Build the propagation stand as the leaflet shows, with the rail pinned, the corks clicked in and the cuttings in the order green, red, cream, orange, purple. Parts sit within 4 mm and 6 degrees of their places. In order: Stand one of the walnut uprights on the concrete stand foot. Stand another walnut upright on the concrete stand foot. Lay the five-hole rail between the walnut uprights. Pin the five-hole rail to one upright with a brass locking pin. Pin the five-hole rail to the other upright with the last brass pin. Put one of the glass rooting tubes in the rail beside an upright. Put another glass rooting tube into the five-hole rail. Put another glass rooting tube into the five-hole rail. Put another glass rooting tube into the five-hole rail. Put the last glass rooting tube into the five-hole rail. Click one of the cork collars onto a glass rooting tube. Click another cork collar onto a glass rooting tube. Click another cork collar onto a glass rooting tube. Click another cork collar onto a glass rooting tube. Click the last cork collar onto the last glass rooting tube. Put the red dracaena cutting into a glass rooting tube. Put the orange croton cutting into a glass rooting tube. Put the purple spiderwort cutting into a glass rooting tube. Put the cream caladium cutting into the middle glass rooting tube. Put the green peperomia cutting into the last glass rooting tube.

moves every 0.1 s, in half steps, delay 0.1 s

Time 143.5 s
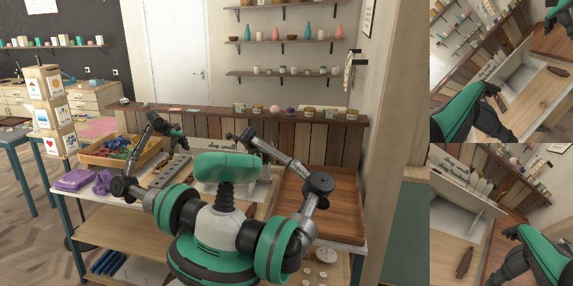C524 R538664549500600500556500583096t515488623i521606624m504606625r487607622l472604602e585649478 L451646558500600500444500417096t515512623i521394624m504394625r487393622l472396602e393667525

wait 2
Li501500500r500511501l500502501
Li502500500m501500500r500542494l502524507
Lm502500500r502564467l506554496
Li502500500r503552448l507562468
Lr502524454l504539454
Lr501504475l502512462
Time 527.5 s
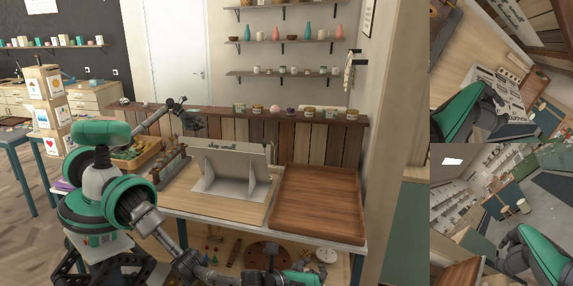C524 R561666406548528583584511447009t515530624i515564625m506543574r490540566l478539560e470693434 L474643643585508447493404474007t515469625i516438625m506456574r490460566l479461559e368652617

B497486524
B496481532
B495477540
B495473548
B494469554
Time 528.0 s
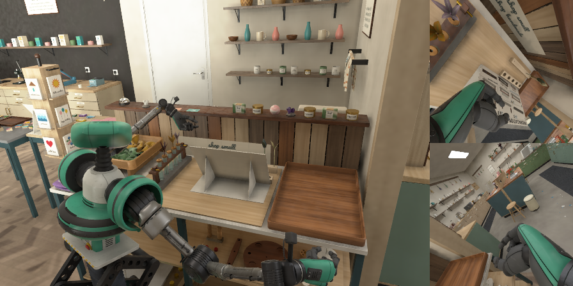C524 R576666421538528588590511458009t515530624i515564625m506543574r490540566l478539560e484693439 L462643646590508458496404473007t515469625i516438625m506456574r490460566l479461559e359652606

B494465560
B494462566
B493459571
B493457575
B493455578
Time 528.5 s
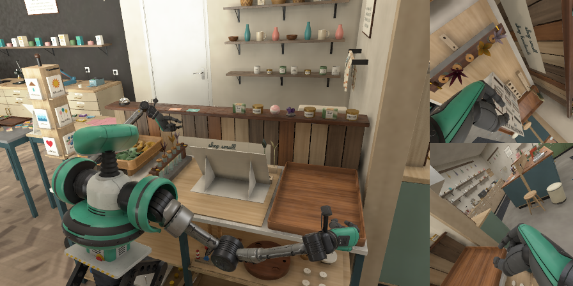C524 R599666453518528594597511478009t515530624i515564625m506543574r490540566l478539560e503693449 L439643648597508478502404473007t515469625i516438625m506456574r490460566l479461559e348652589

B492453580
B492453581
B493453582
B493453582
B492453580
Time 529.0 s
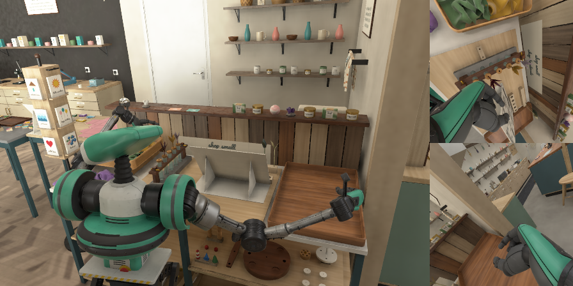C524 R620666510486528595599511512009t515530624i515564625m506543574r490540566l478539560e533693477 L404643641599508512511404475007t515469625i516438625m506456574r490460566l479461559e337652551

B493455578
B493457575
B493459571
B493461566
B494465561
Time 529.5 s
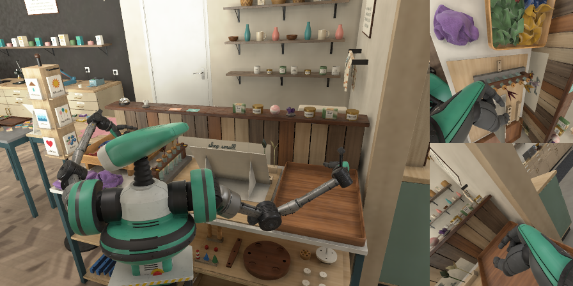C524 R622666557462528588592511537009t515530624i515564625m506543574r490540566l478539560e545693500 L380643627593508537517404479007t515469625i516438625m506456574r490460566l479461559e338652527

B494469554
B495473547
B496476541
B496481533
B497486525
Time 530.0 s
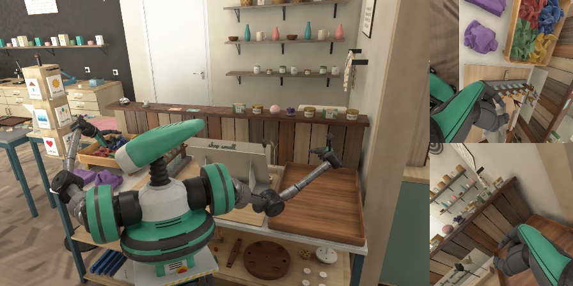C524 R615666594444528578582511556009t515530624i515564625m506543574r490540566l478539560e552693523 L363643613583508556521404483007t515469625i516438625m506456574r490460566l479461559e344652504

B498491516
R496496499 B499495508
hold
hold
hold
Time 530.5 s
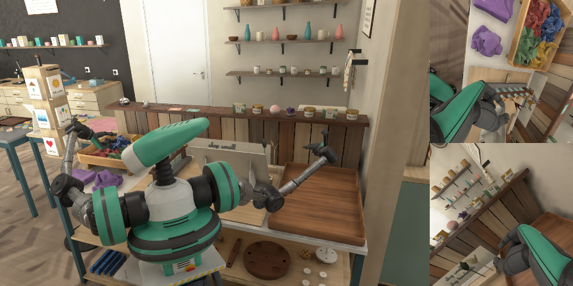C524 R612666601441528576580511559009t515530624i515564625m506543574r490540566l478539560e552693527 L360643609580508559522404484007t515469625i516438625m506456574r490460566l479461559e345652501

hold
hold
E492499
E473497
E445494
E414490
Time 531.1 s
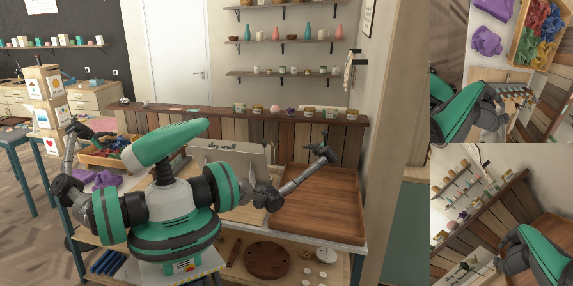C524 R612666601441528576580511559009t515530624i515564625m506543574r490540566l478539560e552693527 L360643609580508559522404484007t515469625i516438625m506456574r490460566l479461559e345652501

E386487
E364485
E348483
E339482
E338482
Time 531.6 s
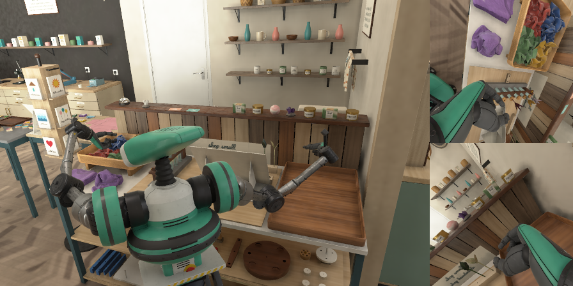C524 R612666601441528576580511559009t515530624i515564625m506543574r490540566l478539560e552693527 L360643609580508559522404484007t515469625i516438625m506456574r490460566l479461559e345652501

E345483
E359484
E381487
E408490
E440493
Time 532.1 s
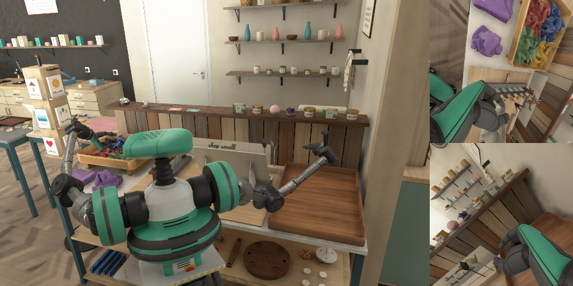C524 R612666601441528576580511559009t515530624i515564625m506543574r490540566l478539560e552693527 L360643609580508559522404484007t515469625i516438625m506456574r490460566l479461559e345652501

hold
hold
hold
hold
hold
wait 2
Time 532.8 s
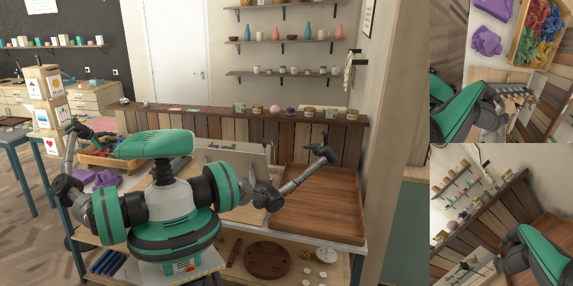C524 R612666601441528576580511559009t515530624i515564625m506543574r490540566l478539560e552693527 L360643609580508559522404484007t515469625i516438625m506456574r490460566l479461559e345652501

R492512518500496500500 L509522502
R485526541500492500500 L517546504
R478538561500490500500 L523570509
R471544575500488500500 L525582510
R464548581500488500500 L530590511
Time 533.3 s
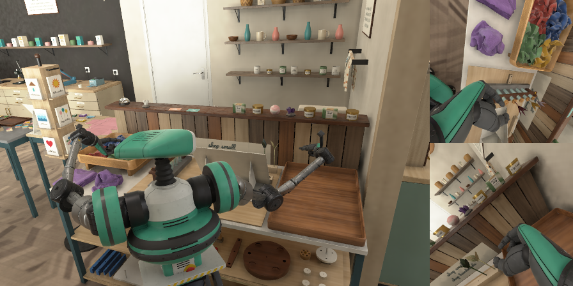C524 R607673613435528571575511565009t515530624i515564625m506543574r490540566l478539560e551693530 L365657611580509559522404484007t515469625i516438625m506456574r490460566l479461559e344660500

R460546582500488500500 L533590510
R458544582500488502500 L536592512
R461542584500490502500 L534592512500498500500
R458542582500492500500 L532590513
R455536577502492500500 L532588513
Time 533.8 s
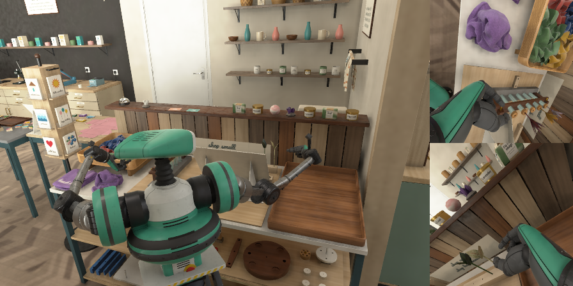C524 R597684633428528564568511572009t515530624i515564625m506543574r490540566l478539560e549689535 L373680614580508560522404484007t515469625i516438625m506456574r490460566l479461559e345670498

R454526565502494500500 L531586511
R459516549 L531582509
R474508527500500500500 L524566506
L516548504
L509524502
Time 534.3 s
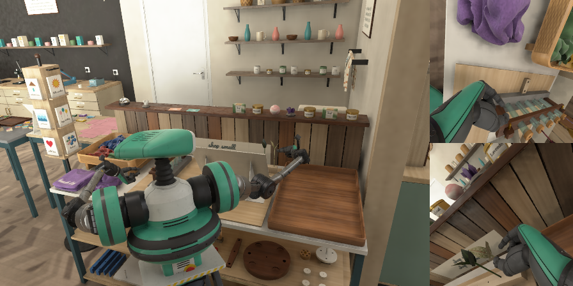C524 R587690646425527561565511575009t515530624i515564625m506543574r490540566l478539560e545685542 L381702618580508559522404484007t515469625i516438625m506456574r490460566l479461559e350680499

hold
hold
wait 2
R489502507
R479504515500498498500
R477504516
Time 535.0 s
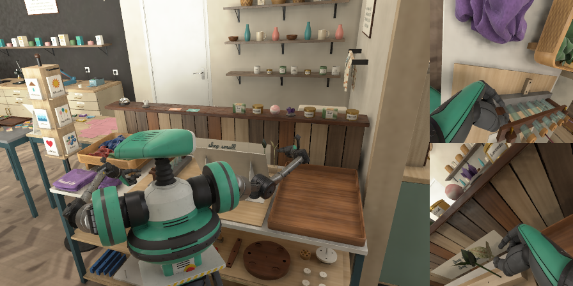C524 R585690647425528561565510575009t515530624i515564625m506543574r490540566l478539560e544686542 L381703618580509560522404484007t515469625i516438625m506456574r490460566l479461559e351681499

R481502513
R482502513
R484500512
R490500509
hold
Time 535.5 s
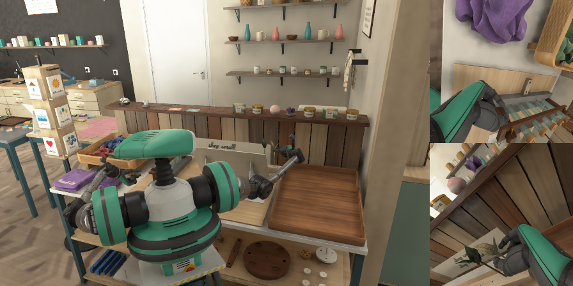C524 R580691651425528560565510576009t515530624i515564625m506543574r490540566l478539560e542687543 L381703618580509560522404484007t515469625i516438625m506456574r490460566l479461559e351681499

hold
hold
R502500500498500499500t500505500i500497500
R502500500498502499500
Rt500505500i500497500
Rt500504500i500496500
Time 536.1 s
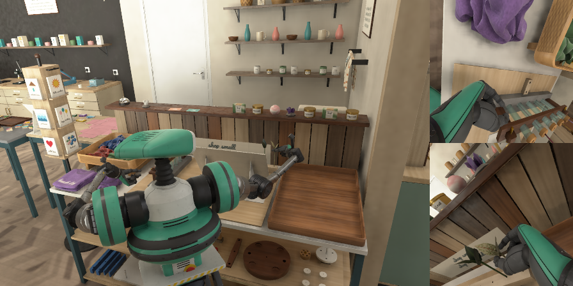C524 R580691651426529560565510575004t515533624i516562625m506543574r490540566l478539560e542687543 L381703618580509560522404484007t515469625i516438625m506456574r490460566l479461559e351681499

Rt500504500
Rt500499500i500496500
Ri500496500
Ri500496500
Ri500496500
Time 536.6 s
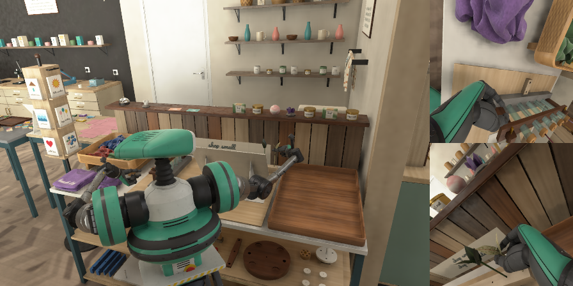C524 R580692651426529561565511575001t515535624i516557625m506543574r490540566l478539560e542687543 L381703618580509560522404484007t515469625i516438625m506456574r490460566l479461559e351681499

Ri500496500
Ri500496500
Rt501505499i501497499m500500499r500500499l501500499
Ri501497499m500500497r500500498l501500498
Rt500506499r500500497l501500497
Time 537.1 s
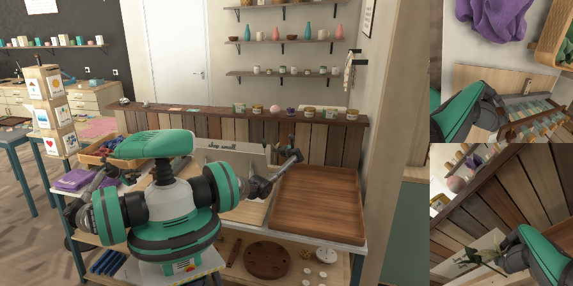C524 R580692651426529561565511575000t515535624i517552625m506543574r490540565l479539559e542687543 L381703618580509560522404484007t515469625i516438625m506456574r490460566l479461559e351681499

Rt500503500i500497499m500500497
Rm500500498r500501498
hold
Rt500502499i501496499m500500499r500501499l500501499
hold
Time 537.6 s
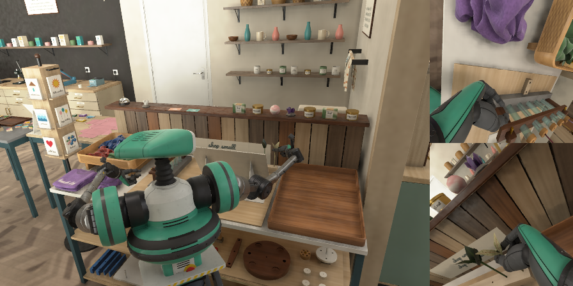C524 R580692651426529561565511575000t515537624i517552625m506543570r490541562l479539557e542687543 L381703618580509560522404484007t515469625i516438625m506456574r490460566l479461559e351681499

hold
R500494500
R502490500
R501484498
R500478498
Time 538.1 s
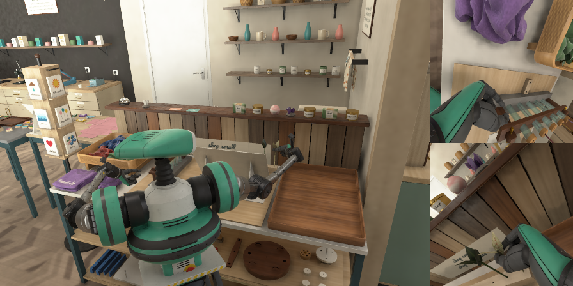C524 R580690651426529560565511575000t515537624i517551625m506543570r490541562l479540556e542687544 L381703618580509560522404484007t515469625i516438625m506456574r490460566l479461559e351681499

R500472498
R500474498
R500486498
hold
hold
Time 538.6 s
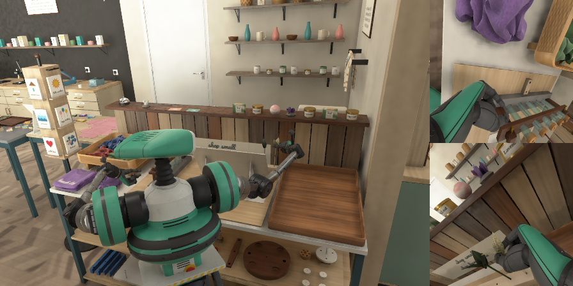C524 R580685651426529561565510575000t515537624i517551625m506543570r490541562l479540556e542686544 L381703618580508560522404484007t515469625i516438625m506456574r490460566l479461559e351681499

R500510500
R500522500
R500526500
R500524500
R500518500
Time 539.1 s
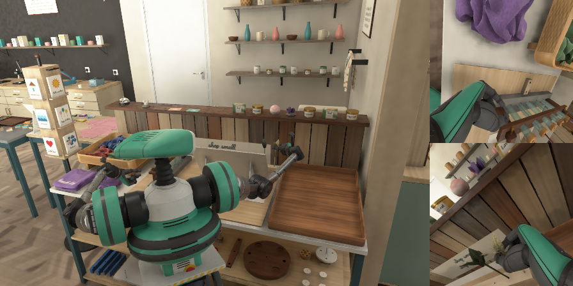C524 R580690651426529560565511575000t515537624i517550625m506543570r490541562l479540556e542687543 L381703618580509560522404484007t515469625i516438625m506456574r490460566l479461559e351681499

R502514500t500503500i500499500
hold
hold
Rt500503499i500498499
Ri500497499
Rt500503499
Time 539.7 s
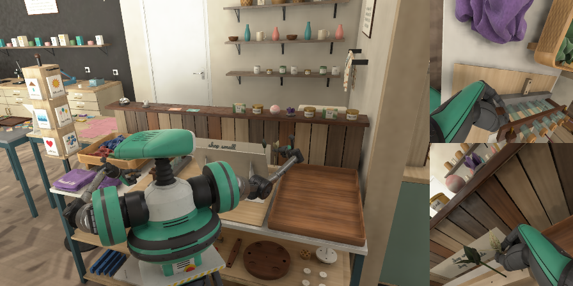C524 R581692651426529561565511575000t515539624i517550625m506543570r490541562l479540556e542687543 L381703618580508560522404484007t515469625i516438625m506456574r490460566l479461559e351681499

hold
Rt500501500i500502500m500500502r500500502l500499501
Rt500499500i499504500m500500503l500500502
Rt500493500i499509500m500500504r500499503l500500502
Rt500492500i499510500r500500502l500500502
Rt500494500
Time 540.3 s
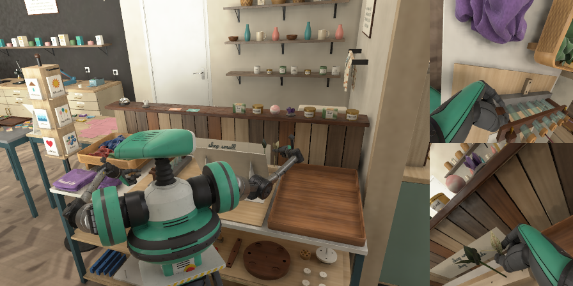C524 R581692651426529561565511575000t515535624i516555625m506543573r490540564l478540558e542687543 L381703618580508560522404484007t515469625i516438625m506456574r490460566l479461559e351681499

Rt500498500m500500501r500500501
Rl500499501
hold
R500500498
R501502498
R501504498l501500500
hold
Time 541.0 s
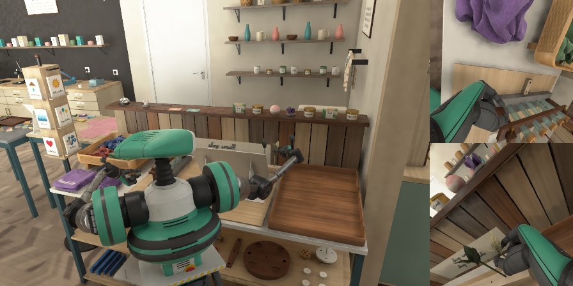C524 R581693651426529561565511575006t515532624i516561625m506543574r490540566l478539559e542687543 L381703618580508560522404484007t515469625i516438625m506456574r490460566l479461559e351681499

hold
hold
R501504498
R503506497
R503504497
hold
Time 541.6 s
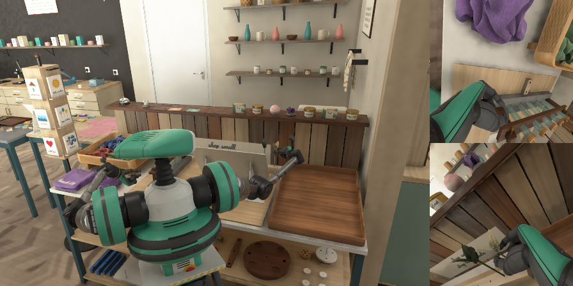C524 R581694651426529560565511575006t515532624i516561625m506543574r490540566l479539559e542687543 L381703618580509560522404484007t515469625i516438625m506456574r490460566l479461559e351681499

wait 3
Rt500502500i500498500
Rt500504500i500496500
hold
Rt500504500i500496500
Rt500503500i500496500
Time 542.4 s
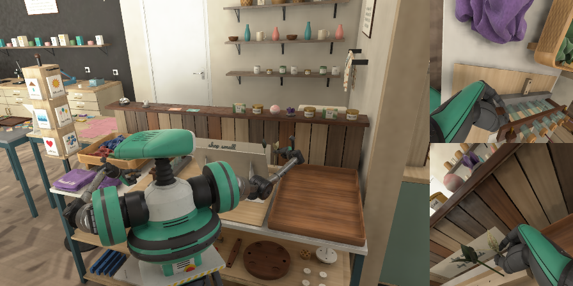C524 R581694650426529561565511575000t515535624i516557625m506543574r490540566l479539559e542688543 L381703618580508560522404484007t515469625i516438625m506456574r490460566l479461559e351681499

Rt500503500i501496500
Rt500503500i501496500
Rt500504500i501496500
Rt500501499i500498499
Rt500502499i500497499m500500498r500500498l500500498
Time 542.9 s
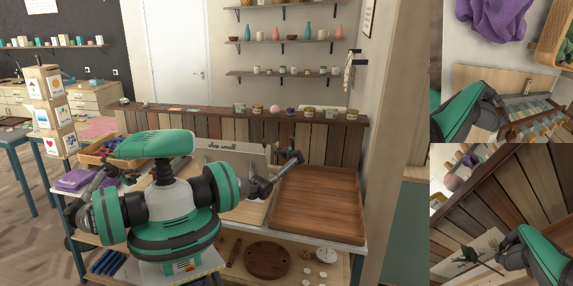C524 R581694650426529561565511575000t515538625i517554626m506543574r490540566l479539559e542688543 L381703618580508560522404484007t515469625i516438625m506456574r490460566l479461559e351681499

Rt500505499i500495499m500500497r500500497
Ri500496499m500500497l500500498
Rm500500497r500501498l500501498
Ri501496498
Ri500498499
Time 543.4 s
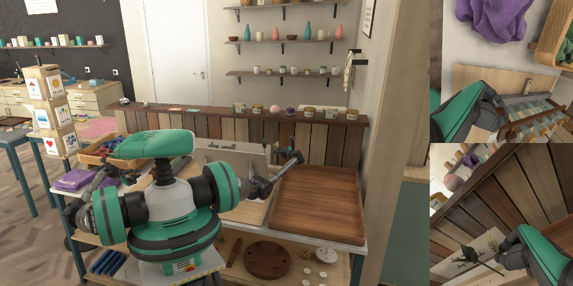C524 R581694650426529561565511575000t515537625i517551625m506544570r490541562l479540556e542688543 L381703618580508560522404484007t515469625i516438625m506456574r490460566l479461559e351681499

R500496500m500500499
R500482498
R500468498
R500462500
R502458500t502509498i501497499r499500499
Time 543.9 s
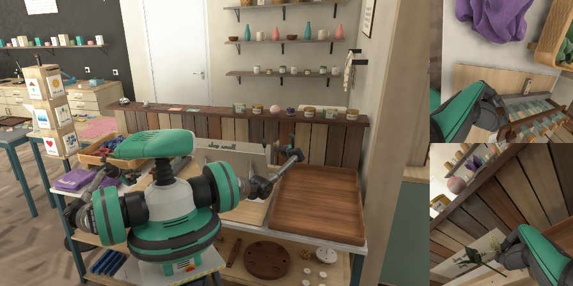C524 R581690651426529560565511575000t514538625i517549625m506544569r490541562l479540556e542687543 L381703618580509560522404484007t515469625i516438625m506456574r490460566l479461559e351681499

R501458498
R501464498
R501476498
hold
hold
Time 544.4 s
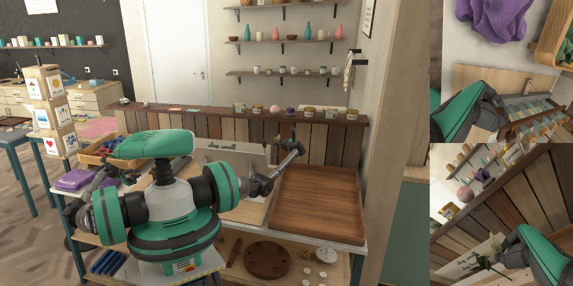C524 R582681650426529560565511575000t514539625i518549625m506544569r490541562l479540556e544685544 L381703618580509560522404484007t515469625i516438625m506456574r490460566l479461559e351681499

R500500500
R500496498
R496478493
R490460486500502500500
R478448470498504499500
R466442455498506499500
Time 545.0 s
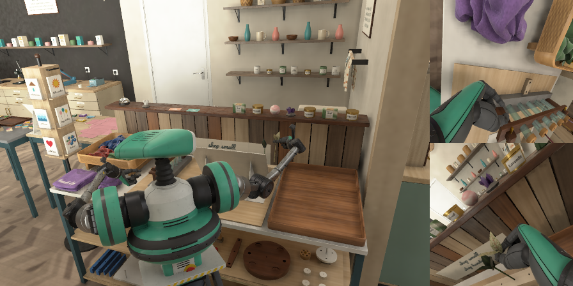C524 R580675648427530561566511574000t514539625i518549625m506544569r490541561l478540556e543686543 L381703618580509560522404484007t515469625i516438625m506456574r490460566l479461559e351681499

R453438442496508501500
R441436436496510501500
R429446439496508499500
R420458443494506499500
R412466452494502499500
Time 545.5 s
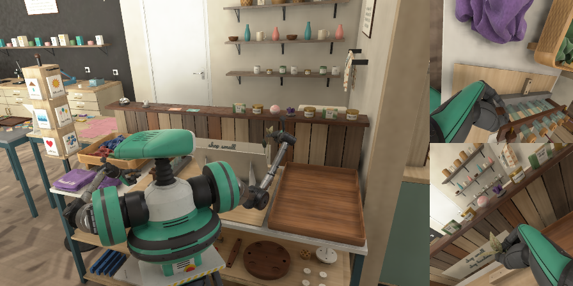C524 R565660632433533567573513567000t514539625i518549625m506544569r490541561l478540556e537698538 L381703618580508560522404484007t515469625i516438625m506456574r490460566l479461559e351681499

R406474459494500499500
R400484471494498499500
R395490484495496497500
R392494498495494497500
R392498506496492499500
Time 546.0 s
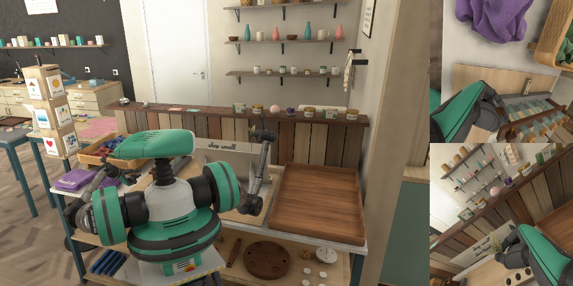C524 R536655624434538565574515566000t514539625i518549625m506544569r490541561l478540556e529706535 L381703618580508560522404484007t515469625i516438625m506456574r490460566l479461559e351681499

R395498516496490499500
R396496521498490499500
R399496527498490499500
R400496529498490499500
R401496533498492499500
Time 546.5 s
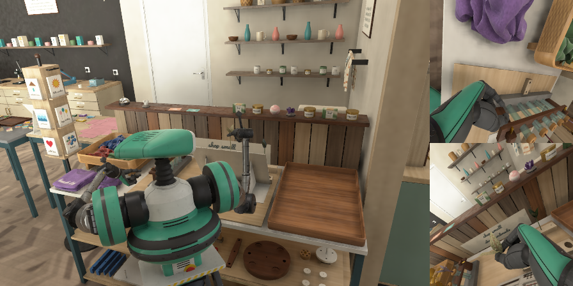C524 R510654628430540559569516571000t514539625i518549625m506544569r490541561l478540556e524706538 L381703618580509560522404484007t515469625i516438625m506456574r490460566l479461559e351681499

R401498534500492500500
R402500536500492500500
R402500538500494498500
R405496540
R405494540500498500500
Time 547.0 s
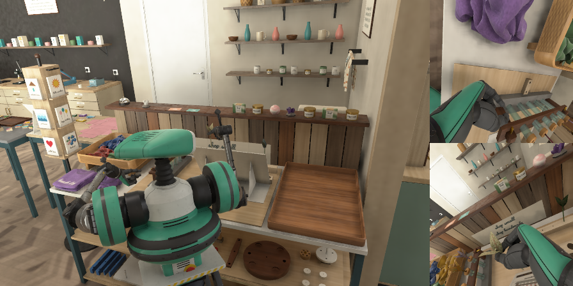C524 R480654639427542554564516575000t514539625i518549625m506544569r490541561l478540556e513701547 L381703618580509560522404484007t515469625i516438625m506456574r490460566l479461559e351681499

R404490536
R401488534
R402486538
R405484540
R407484539
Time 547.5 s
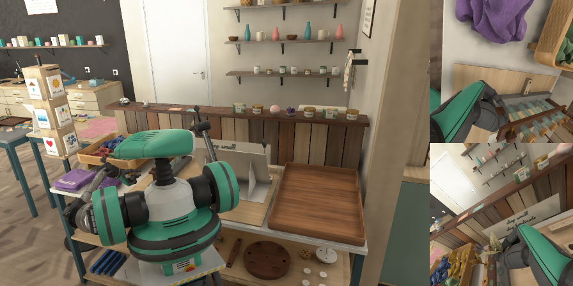C524 R453651649427542553564516576000t514539625i518549625m506544569r490541561l478540556e497692555 L381703618580509560522404484007t515469625i516438625m506456574r490460566l479461559e351681499

R408484537
R415484533e468452522
R425484529e489448523
R438486525e493452520
R445488520e487454515
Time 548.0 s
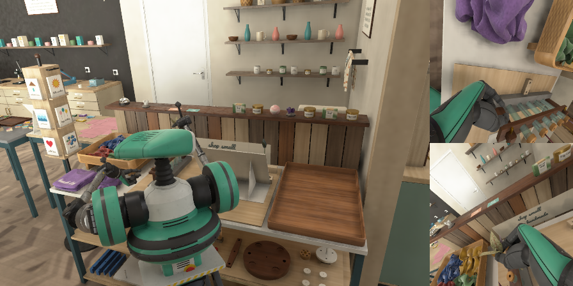C524 R431647657427542553564515575000t514539625i518549625m506544569r490541561l478540556e489679561 L381703618580508560522404484007t515469625i516438625m506456574r490460566l479461559e351681499

R449490519e484456512
R450492516e486458510
R467512510e498478507
R487524505e506502501
R499520504
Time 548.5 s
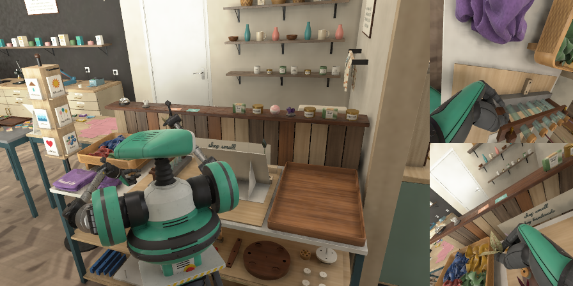C524 R420648661427542554564515575000t514539625i518549625m506544569r490541561l478540556e487671563 L381703618580508560522404484007t515469625i516438625m506456574r490460566l479461559e351681499

R500508500
hold
hold
hold
hold
R507506502499500506500
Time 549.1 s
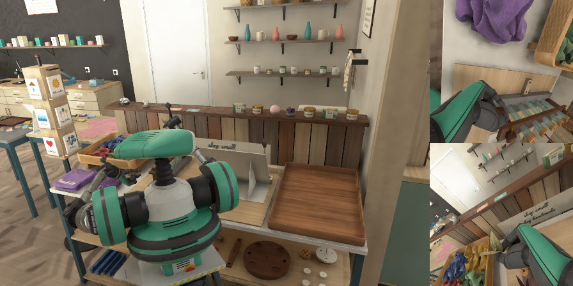C524 R420649661427542553564516575000t514539625i518549625m506544569r490541561l478540556e487672563 L381703618580508560522404484007t515469625i516438625m506456574r490460566l479461559e351681499

R513510501500500510500
R510512500
R504512501
hold
R498504500
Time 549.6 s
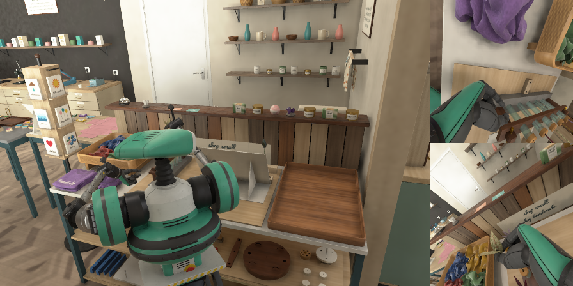C524 R422652661425539553563518575000t514539625i518549625m506544569r490541561l478540556e488675562 L381703618580509560522404484007t515469625i516438625m506456574r490460566l479461559e351681499

hold
R500500498
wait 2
R501500498
R503500497
R501504498
